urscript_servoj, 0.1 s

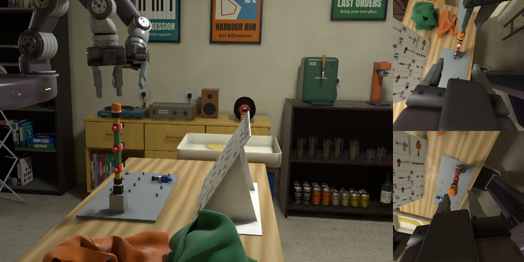R joints -8 12 22 102 1 41 67, 434 -131 354, 5 2 -100, -86 -50 -6, 44. L joints -7 22 17 101 -123 -50 55, 448 -2 370, 1 -64 -77, -100 -1 0, 70. Torso joints 878. Base. Camera 797 -1168 466, -12 97 -20, 99 12 2
servoj([-0.1457, 0.2060, 0.3879, 1.7828, 0.0236, 0.7085, 1.1743]) # right
rq_move(136) # right
servoj([-0.1225, 0.3901, 0.2951, 1.7691, -2.1510, -0.8675, 0.9648]) # left
rq_move(65) # left
set_torso([0.878])
set_base([0.000, 0.000, 0.0000])

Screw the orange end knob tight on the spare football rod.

servoj([-0.1018, 0.0070, 0.4416, 1.9842, 0.0820, 0.5656, 1.0818]) # right
servoj([-0.1230, 0.3896, 0.2952, 1.7694, -2.1506, -0.8661, 0.9649]) # left
